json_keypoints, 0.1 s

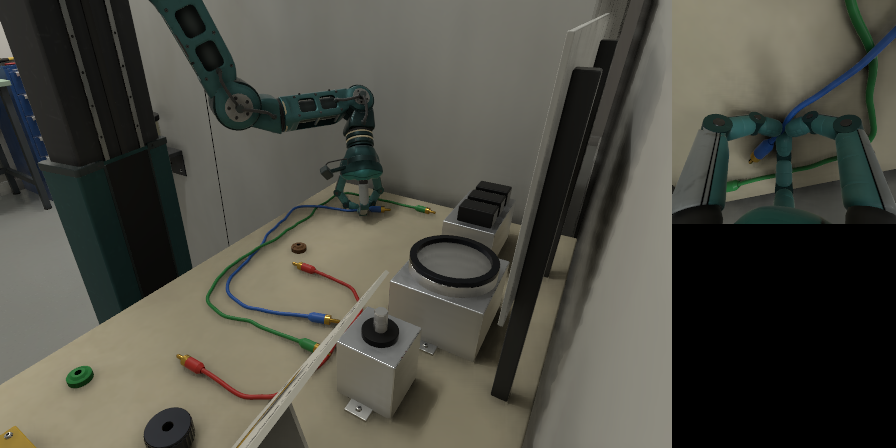R 382 214 -2, 2 0 -100, -48 88 -1, 4, tips 0 -12 136, 10 5 136, -7 4 136. Base. Camera 669 -585 429, -35 80 -48, 92 40 -1
{"arm": {"points": [380.1, 214.0, 117.7, 388.0, 203.5, -2.2, 376.5, 224.7, -2.4], "thumb": [0.0, -11.5, 135.9], "index": [9.5, 5.5, 135.7], "middle": [-7.4, 4.3, 135.7]}, "base": [0.0, 0.0, 0.000]}

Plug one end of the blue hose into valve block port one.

{"arm": {"points": [383.0, 212.9, 130.6, 390.0, 204.9, 10.5, 380.2, 224.1, 10.6], "thumb": [0.0, 4.1, 125.0], "index": [-9.3, -5.4, 118.7], "middle": [11.3, -6.6, 118.2]}, "base": [-0.1, 0.0, 0.000]}
